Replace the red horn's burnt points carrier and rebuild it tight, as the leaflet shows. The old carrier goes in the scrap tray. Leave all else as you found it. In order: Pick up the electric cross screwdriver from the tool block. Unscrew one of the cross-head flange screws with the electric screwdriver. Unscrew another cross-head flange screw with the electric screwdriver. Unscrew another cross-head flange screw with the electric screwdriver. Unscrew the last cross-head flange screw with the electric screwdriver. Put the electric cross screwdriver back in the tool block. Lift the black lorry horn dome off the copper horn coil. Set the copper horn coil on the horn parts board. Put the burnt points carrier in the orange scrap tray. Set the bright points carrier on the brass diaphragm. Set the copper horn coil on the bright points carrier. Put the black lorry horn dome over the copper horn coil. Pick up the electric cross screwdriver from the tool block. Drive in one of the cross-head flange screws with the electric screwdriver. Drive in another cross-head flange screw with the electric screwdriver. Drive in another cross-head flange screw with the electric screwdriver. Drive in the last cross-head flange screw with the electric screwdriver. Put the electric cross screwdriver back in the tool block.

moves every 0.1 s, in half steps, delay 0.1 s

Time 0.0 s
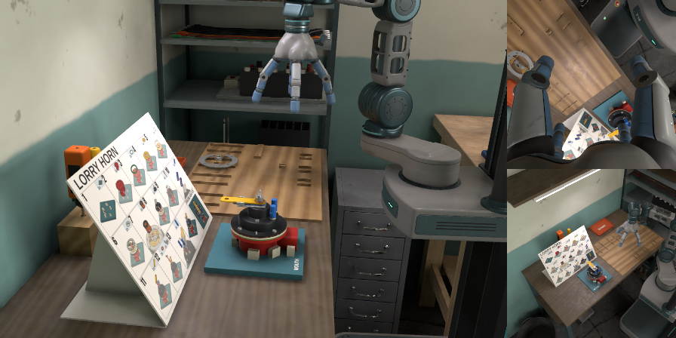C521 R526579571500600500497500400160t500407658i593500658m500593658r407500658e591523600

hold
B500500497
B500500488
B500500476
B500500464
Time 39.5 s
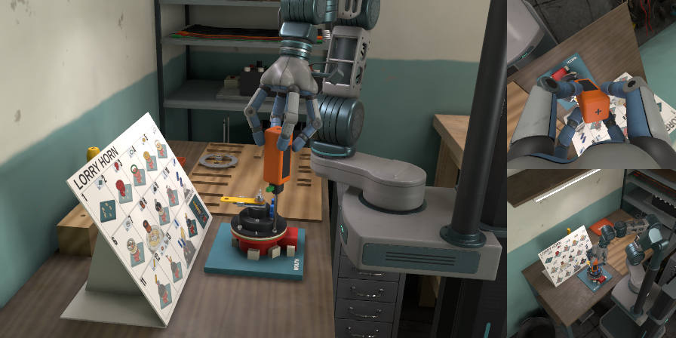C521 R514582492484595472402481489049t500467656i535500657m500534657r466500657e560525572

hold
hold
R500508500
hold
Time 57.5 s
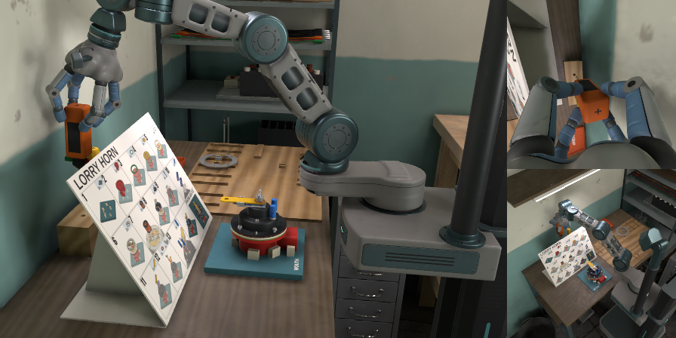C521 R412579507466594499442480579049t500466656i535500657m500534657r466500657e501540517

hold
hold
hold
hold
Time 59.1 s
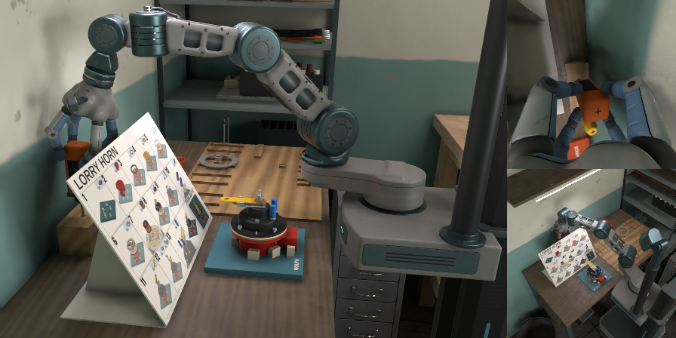C521 R411598507467594500442480579049t500467656i535500657m500534657r466500657e500543527

R500506500
hold
hold
hold
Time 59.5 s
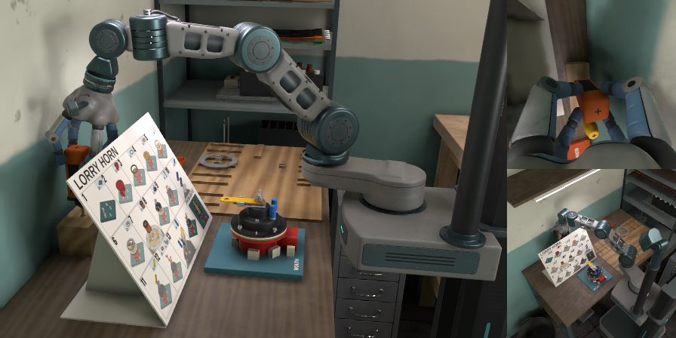C521 R411599507467595499442481579049t500467656i535500657m500534657r466500657e501543528

R500498500t500516494i474500489m500474489r526500489
Rt500500501i499500500m500499500r501500500
Rt500498500i502500500m500502500r498500500
Rt500496500i504500500m500504500r496500500
Rt500494500i506500500m500506500r494500500
Rt500492501i507500500m500507500r493500500
Rt500495501i504500500m500505500r495500500
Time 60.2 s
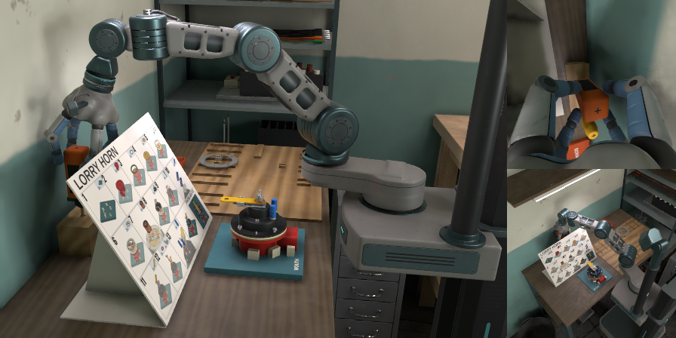C521 R411599507467594499442480579061t500461657i540500657m500540657r460500657e501543528

Rm500502500r498500500
hold
hold
R501478501
R501452501
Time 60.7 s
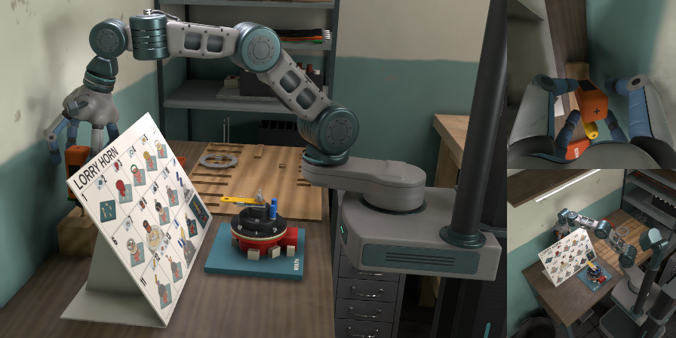C521 R411599507467594499442480579068t500457657i543500657m500544657r456500657e501543527

R506422500500498500500
R514406499500496500500t500498500i502500500m500502500r498500500
R537404504500488506500
R558410507499480510500t500496500i504500500m500503500r497500500
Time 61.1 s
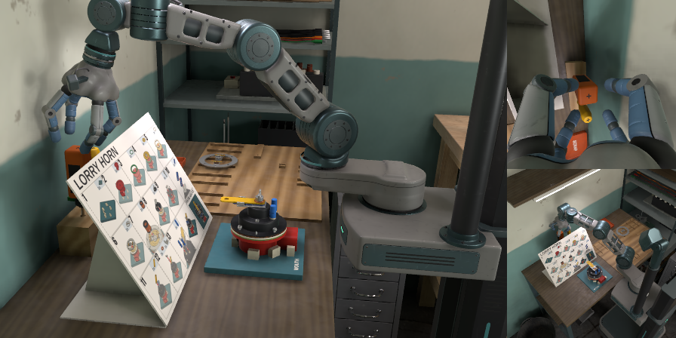C521 R412585507467594498441481578068t500457657i543500657m500544657r456500657e501541523

R577418515501474511500
R587432511501470511500t500496500i504500500m500504500r496500500
R594460500503466508500
R602484503506466505500t500497500i504500500m500504500r496500500
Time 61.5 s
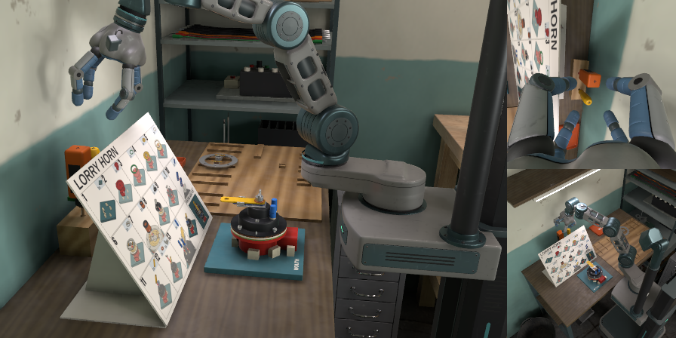C521 R429567508459591491428474564076t500452657i548500657m500547657r453500657e523528537

R605510500508464500500r497500500
R606530493508464497500t500497500i504500500m500504500r496500500
R604540494508466497500t500497500
R604542494508466497500t500496500i504500500m500504500r496500500
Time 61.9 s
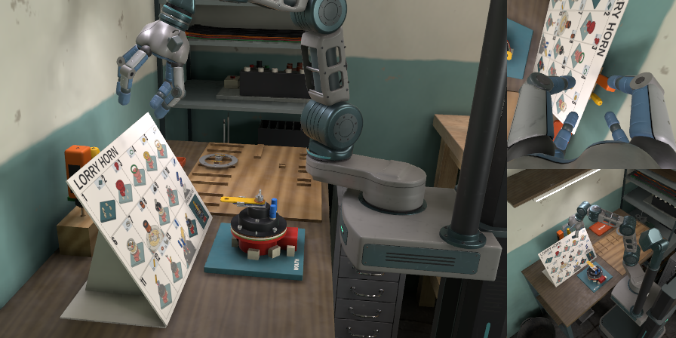C521 R448568508460591487416469545082t500450657i551500657m500550657r450500657e537524546

R603544493510464495500
R600546493511464494500t500497500i504500500m500504500r496500500
R596546492512464489500
R589548491513466488500t500497500i503500500m500504500r496500500
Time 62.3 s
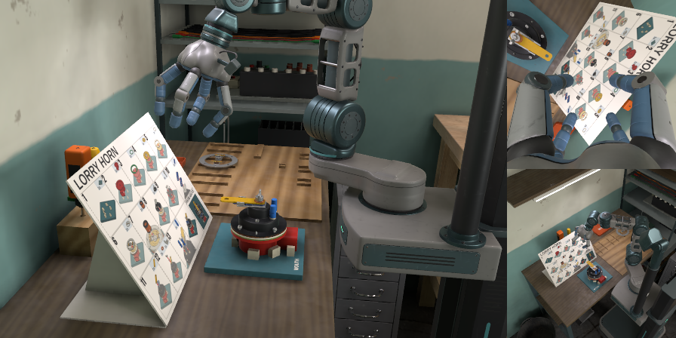C521 R472579506466593484407468517090t500445657i555500657m500555657r445500657e554523558

R580550488515468486500
R573552487516468485500t500497500i503500500m500503500r497500500
R566552489516468482500
R562552488516470482500t500497500i503500500m500503500r497500500
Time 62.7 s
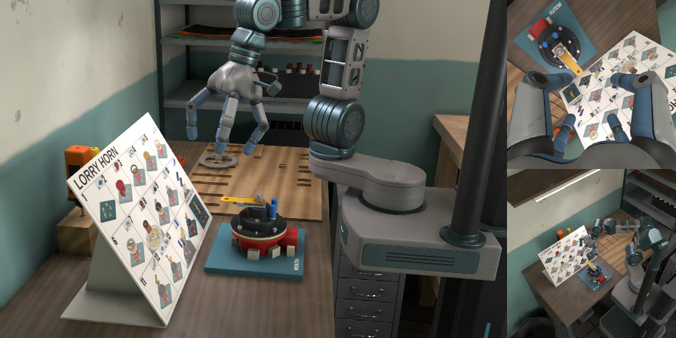C521 R489590504478597488403477491096t500442657i558500657m500558657r442500657e556524561

R560552489514472481500
R559552488514472481500t500498500i502500500
R549552490512476481500i502500500
R536554492509480484500t500499500m500501500r499500500
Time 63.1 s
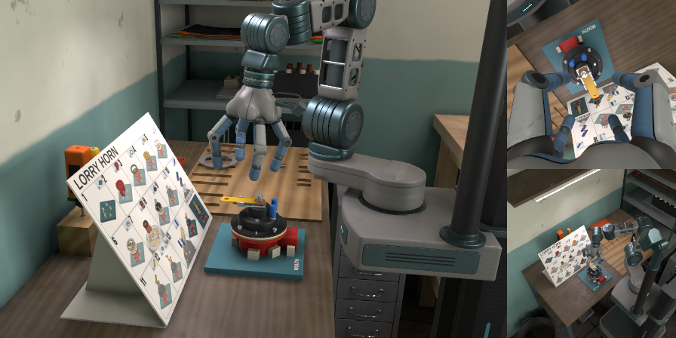C521 R502601502492600496405491470101t500440657i560500657m500560657r440500657e553523558

R520552496508490488500
R507544498504496493500
R503526500
hold
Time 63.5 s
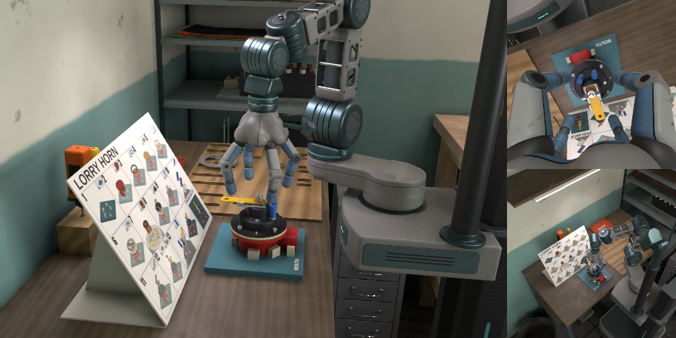C521 R506610501499600500407500463102t500439657i561500657m500560657r440500657e550523554

hold
hold
hold
R499518499
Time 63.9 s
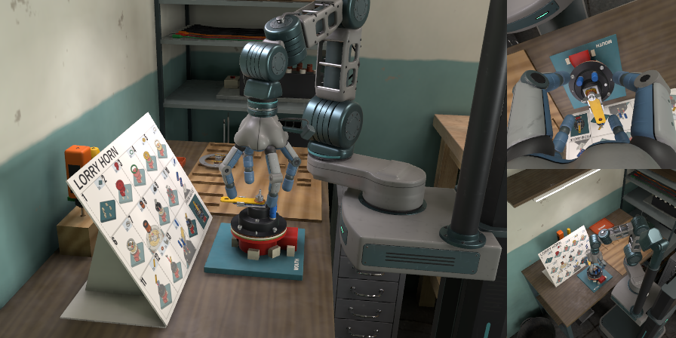C521 R506611501500600500407500463102t500439657i561500657m500560657r440500657e550523554

R499540499
R499556499
R500560500500498500500
R501552501
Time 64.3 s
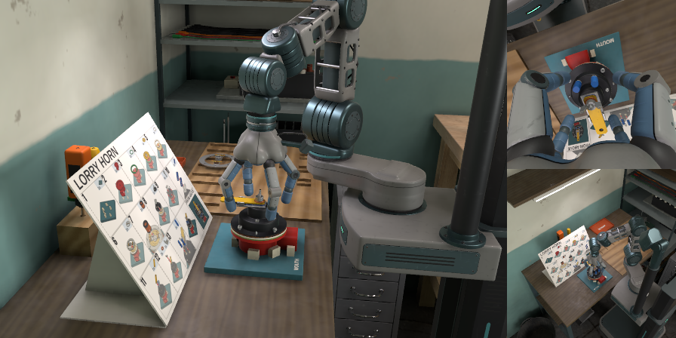C521 R506622501500600500407500463102t500439657i561500657m500561657r439500657e547523550

R500538500500500500500
R500518500
hold
R500500500
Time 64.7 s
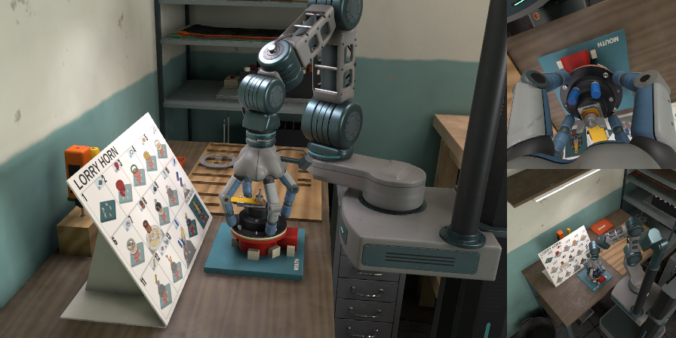C521 R506627501500600500407500463102t500439657i561500657m500561657r439500657e545523548

Rt500505500i495500500m500495500r505500500
hold
Rt500505500i495500500m500495500r505500500
Rt500505500i495500500m500495500r505500500
Rt500505500i495500500m500495500r505500500
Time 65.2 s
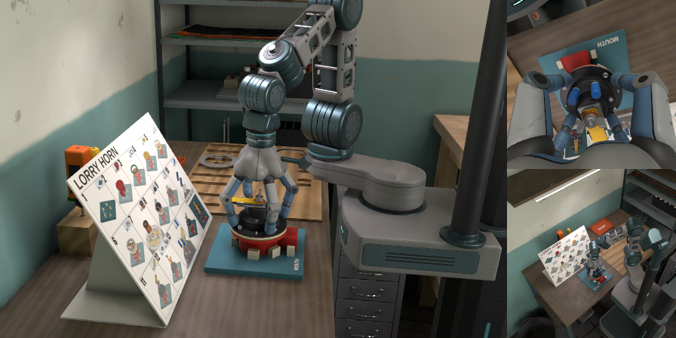C521 R506627501500600500407500463092t500445657i556500657m500555657r445500657e545523548

Rt500505500i495500500m500495500r505500500
Rt500505500i495500500m500495500r505500500
Rt500505500i495500500m500495500r505500500
Rt500499500i495500500m500495500r501500500
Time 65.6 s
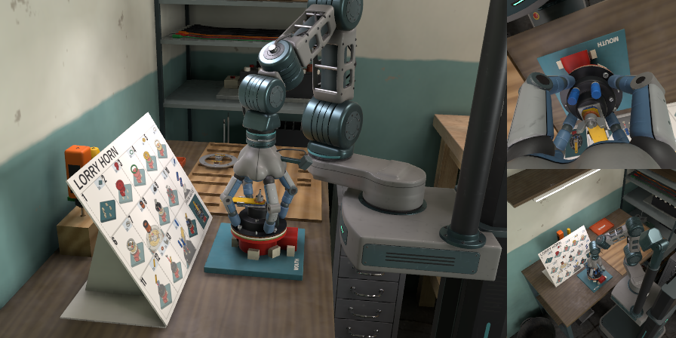C521 R506627501500600500407500463082t500449658i550500658m500550658r449500658e545523548

Rt500506499i492500499m500491499r509500499
Rt500520495i472500492m500471492r529500492
Rt500533489i455500481m500454481r547500481
Rt500536487i449500476m500449476r551500476
Rt500535487
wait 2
R500496500504498496500
R499492499507498493500
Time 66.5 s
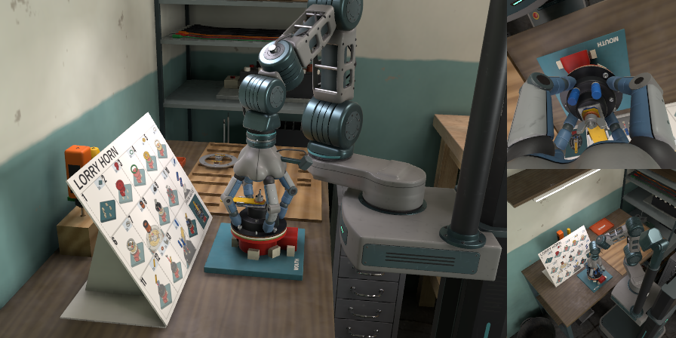C521 R506627501500600500407500462078t500452657i548500657m500548657r451500657e544523548

R497492497505498494500
R499496499503500497500
R500496500
R500496500
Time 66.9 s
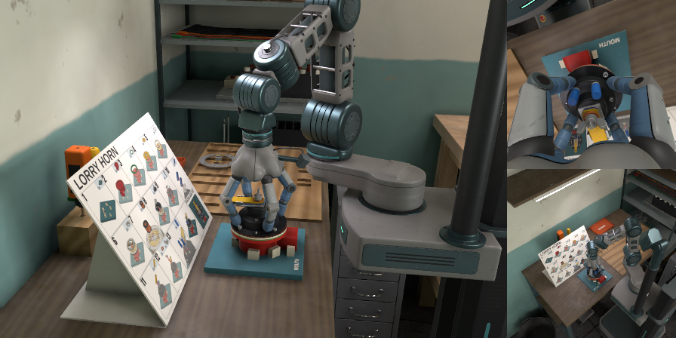C521 R505626501504600503408505462078t500452657i548500657m500548657r451500657e543524546

R500494500
hold
hold
R500496500
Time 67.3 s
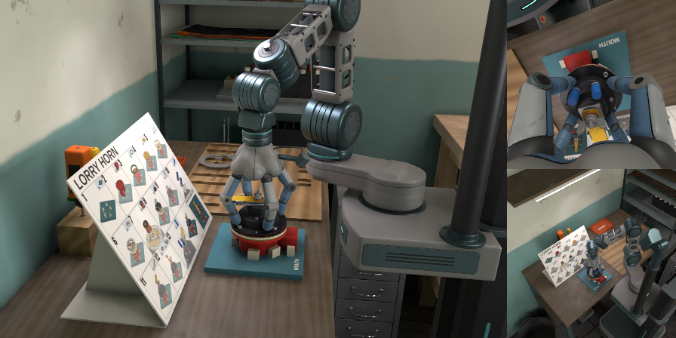C521 R505625501504600503408505462078t500452657i548500657m500548657r451500657e543524546

hold
R501494501
R501494501
R501494501499500501500
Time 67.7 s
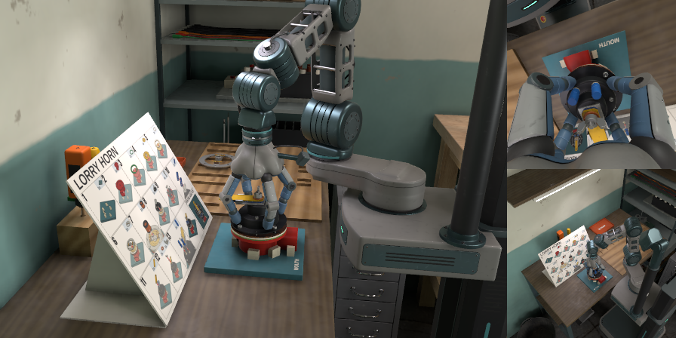C521 R505625501504600503408505462078t500452657i548500657m500548657r451500657e543524547

R501494501496500504500
R501494501493500507500
hold
hold
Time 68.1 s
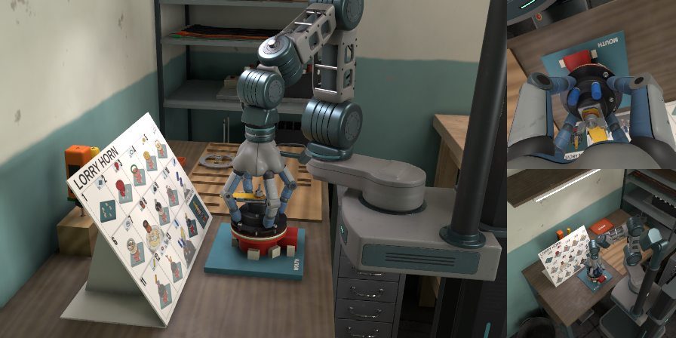C521 R506624501500600500408500462078t500452657i548500657m500548657r451500657e546523549

R500498500
hold
hold
hold
R500480500
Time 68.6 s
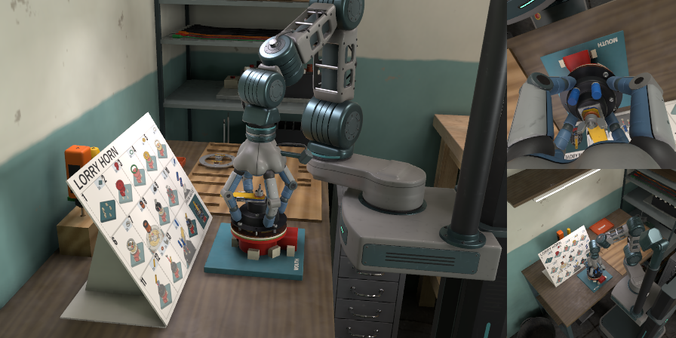C521 R506624501500600500408500462078t500452657i548500657m500548657r451500657e546523549

R500458500
R500442503
R498438509
R493452523500504500500
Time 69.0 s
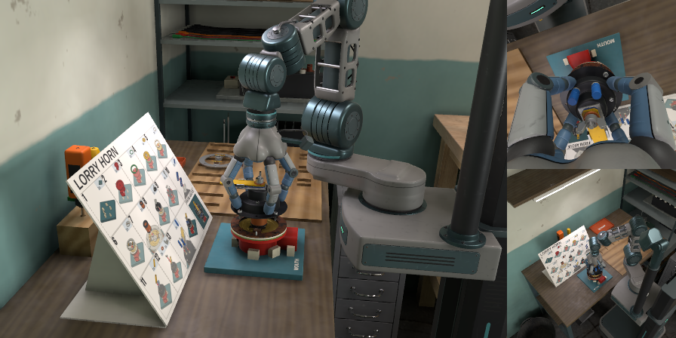C521 R505614502500600500408500462078t500452657i548500657m500548657r451500657e549523554

R485474541500508500500
R475494564500510500500
R469506585500512500500
R466512598501516501500
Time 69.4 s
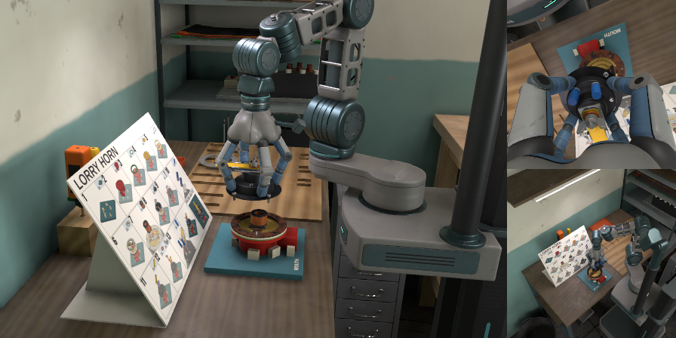C521 R501611514500600499405500468078t500452657i548500657m500548657r451500657e553523558

R463512604501518501500e511500523
R462512603501516501500
R463512604500516500500
R463512604500516500500
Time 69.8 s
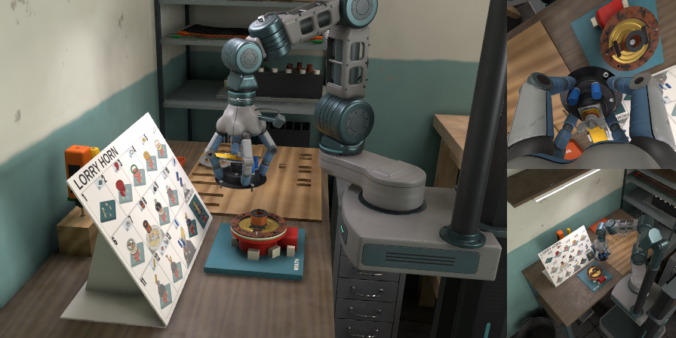C521 R493614536501600500402500480077t500452657i548500657m500548657r451500657e555523562

R463512604501518501500
R463512604501518501500
R462512603501518501500
R462512603501516501500t500534488m499450475
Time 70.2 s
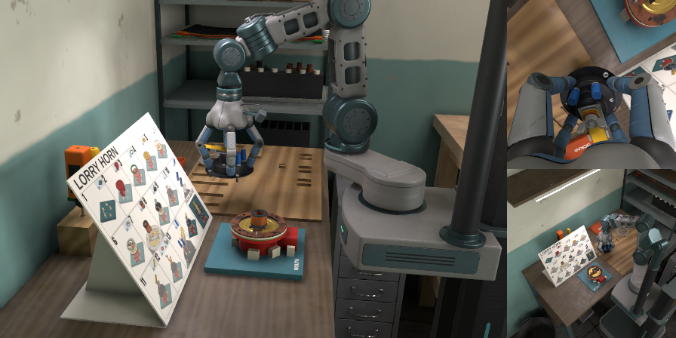C521 R485617558501600499400501492077t500452657i548500657m500548657r451500657e551524565

R463512604501516501500
R463512604501516501500
R462512603501516501500
R462514600501516501500
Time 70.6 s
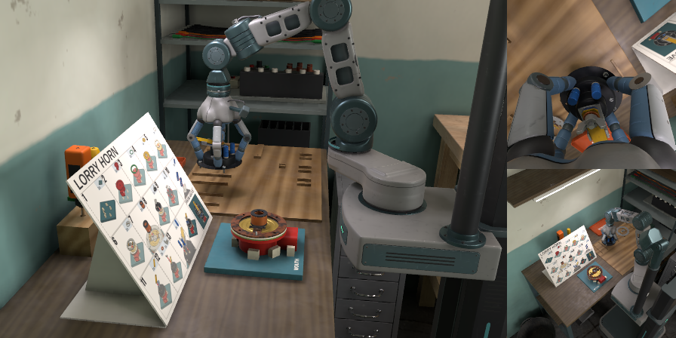C521 R478620581501600499400501504077t500452657i548500657m500548657r451500657e543527571

R466518593501516501500
R473532572501512501500
R480544549503508503500
R487546526503506503500e477520520
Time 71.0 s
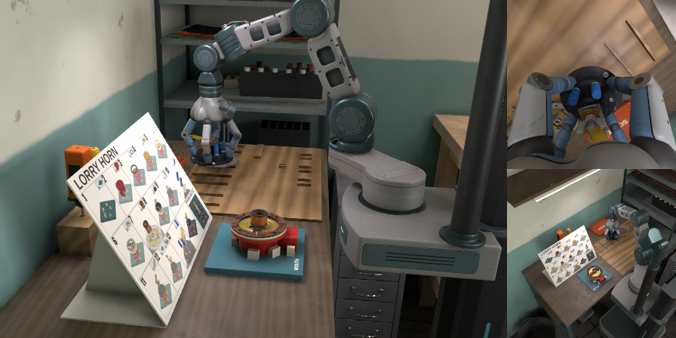C521 R472627597501600499401501513077t500452657i548500657m500548657r451500657e534531577

R495538509
R500520500m499450475r550499476
R500506497m499450475r550499476
Ri451499476m499450475r550499476
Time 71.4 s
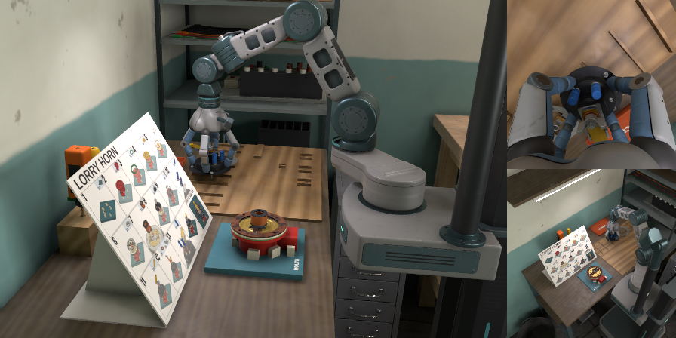C521 R471633598500600500401500514077t500452657i548500657m500548657r451500657e532533579

Ri451499476m499450475r550499476
Ri451499476m499450475r550499476
R499504499m499450475r550499476
R500520500m499450475r550499476
R500528500m499450475r550499476
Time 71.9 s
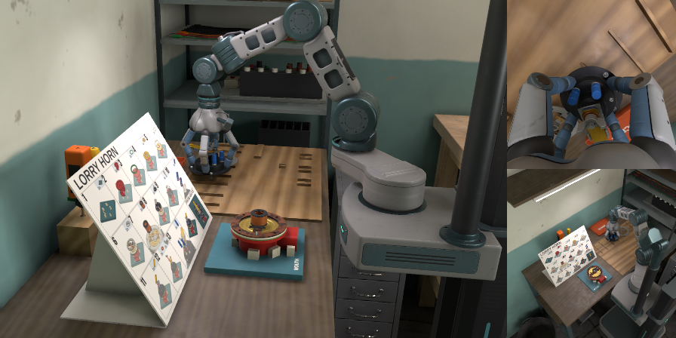C521 R471633598500600500401500514077t500452657i548500657m500548657r451500657e532533579

R501524499m499450475r550499476
R501516499i451499476m499450475r550499476
R500514500i451499476m499450475r550499476
R500510500i451499476m499450475r550499476
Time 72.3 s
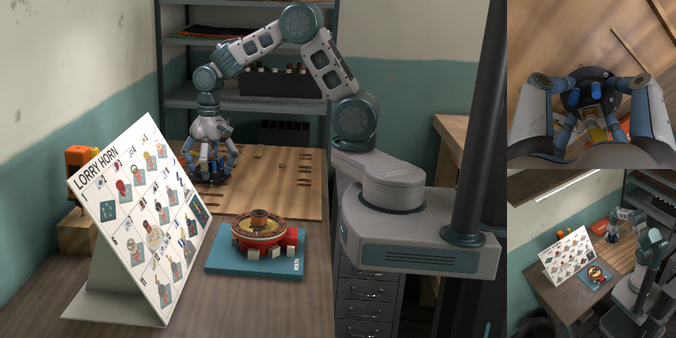C521 R471639598500600500401500514077t500452657i548500657m500548657r451500657e529535580

R500504500i451499476m499450475r550499476
Ri451499476m499450475r550499476
Ri451499477m498450476r550499476
Ri451499477m498450476r550499476
R500500500t500526492i461499485m499460484r540499485
Rt500509498i486500497m500486497r514500497
Rt500499500i501500500m500501500r499500500
Rt500497500i503500500m500503500r497500500
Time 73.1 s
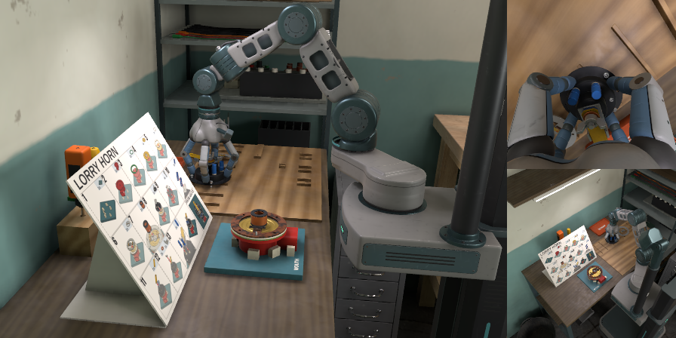C521 R471640598500600500401500514080t500450657i549500657m500549657r450500657e529535580

Rt500495500i505500500m500505500r495500500
Rt500488500i512500500m500512500r489500500
Ri512500500
Rt500494500i508500500m500507500r493500500
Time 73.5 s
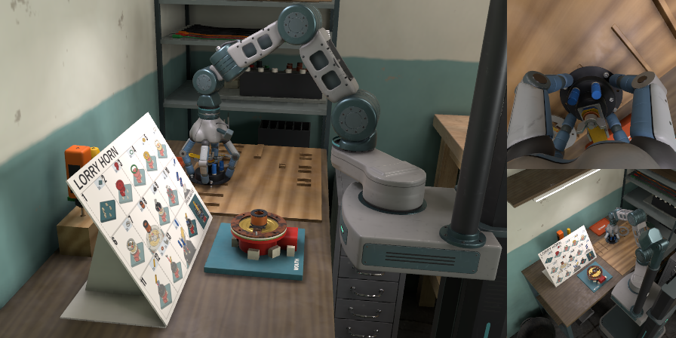C521 R471640598500600500401500514100t500440657i559500657m500559657r441500657e529535580

Ri502500500r498500500
hold
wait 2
R500476500t500500501
R500450500
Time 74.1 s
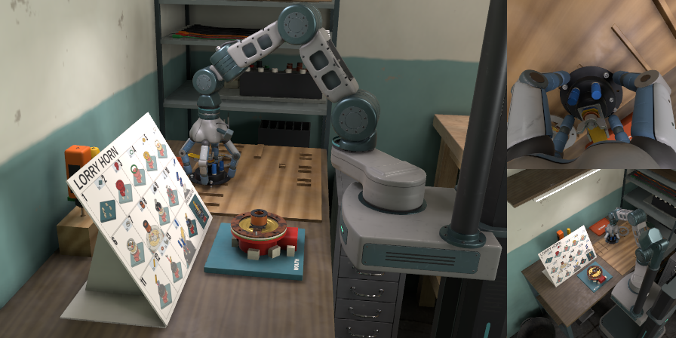C521 R471640598500600500401500514103t500439657i561500657m500561657r439500657e529535580

R501422499
R503408497t500501500i498500500m500498500r502500500
R505414486499498499500t500505500i492500500m500492500r508500500
R511434470t500504500i497500500m500496500r503500500
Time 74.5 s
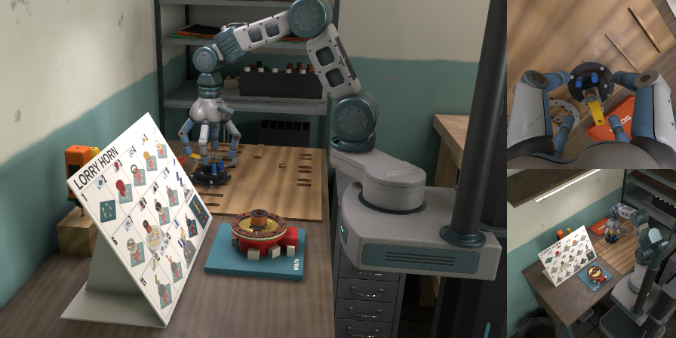C521 R472621597499600500401499514100t500440658i559500657m500559657r441500657e536530577

R518462444500496497500t500511499i484500499m500484499r516500499
R527484422501492499500t500503500i498500500m500498500r502500500
R532496410500492500500t500508499i487500499m500487499r513500499
R534500407499492499500t500501500i501500500m500501500r499500500
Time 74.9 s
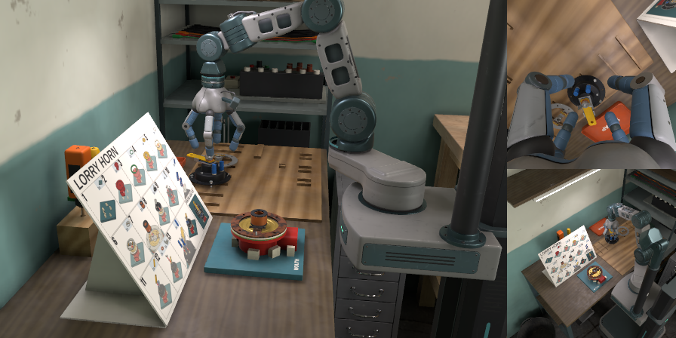C521 R476616585500600501400500510084t500447657i550500657m500550657r449500657e542527572

R534500407499492499500i502500500m500502500r498500500
R533500406499492499500t500500501i501500500m500501500r499500500
R534500405499492499500t500502500i500500501m500500501r500500501
R534500407499492499500t500505500i496500500m500496500r504500500
